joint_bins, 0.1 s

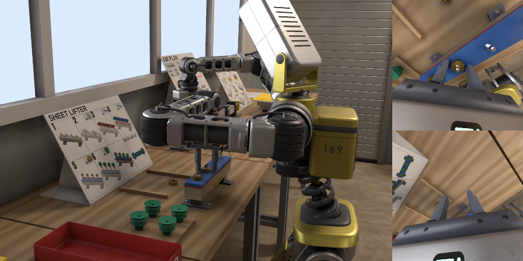R joints 132 56 -125 101 -68 88 77, 431 -298 181, 0 -1 -100, -64 -77 0, 44. L joints 91 8 -85 112 93 -94 -129, 296 -41 101, 0 0 -100, -81 -59 0, 43. Torso joints 377. Base. Camera -4 1193 526, 25 -94 -24, -96 -27 2

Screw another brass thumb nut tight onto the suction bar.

125 125 131 130 128 126 110 112 134 135 133 128 136 125 125 99 125 128 128 128
